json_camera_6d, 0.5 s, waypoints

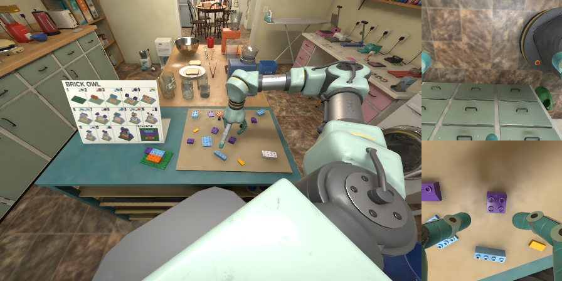R 97 -40 663, 0 64 77, 51 66 -55, 105, tips 0 -36 146, 31 18 146, -95 55 130. L -540 232 248, 0 64 77, 85 -41 34, 142, tips 0 82 147, 71 -41 147, -71 -41 147. Base. Head -32 50. Camera 1435, 0 -64 -77
{"right": {"position": [0.097, -0.040, 0.663], "rotation": [0.858, -0.393, 0.332, 0.514, 0.661, -0.546], "gripper": 0.105, "thumb": [0.000, -0.036, 0.146], "index": [0.031, 0.018, 0.146], "middle": [-0.095, 0.055, 0.130]}, "left": {"position": [-0.540, 0.232, 0.248], "rotation": [-0.529, -0.651, 0.544, 0.849, -0.406, 0.339], "gripper": 0.142, "thumb": [0.000, 0.082, 0.147], "index": [0.071, -0.041, 0.147], "middle": [-0.071, -0.041, 0.147]}, "base": [0.000, 0.000, 0.000], "head": [-0.557, 0.873]}

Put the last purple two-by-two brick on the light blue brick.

{"right": {"position": [0.105, 0.001, 0.713], "rotation": [0.883, -0.358, 0.302, 0.469, 0.680, -0.564], "gripper": 0.104, "thumb": [0.000, -0.036, 0.146], "index": [0.031, 0.018, 0.147], "middle": [-0.095, 0.055, 0.129]}, "left": {"position": [-0.541, 0.232, 0.248], "rotation": [-0.529, -0.651, 0.545, 0.849, -0.406, 0.338], "gripper": 0.142, "thumb": [0.000, 0.082, 0.147], "index": [0.071, -0.041, 0.147], "middle": [-0.071, -0.041, 0.147]}, "base": [0.000, 0.000, 0.000], "head": [-0.556, 0.873]}
